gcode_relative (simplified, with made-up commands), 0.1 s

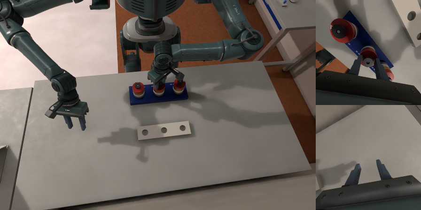R 497 -370 99, 49 -12 -87, -26 -97 -2, 46. L 342 2 121, 0 -1 -100, 61 -80 1, 36. Base. Camera 729 -79 787, -39 8 -92, 13 99 3

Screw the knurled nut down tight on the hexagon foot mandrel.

T2 G91 G1 X0.0 Y0.0 Z0.0 A0.0 B0.0 C0.0 S23.1
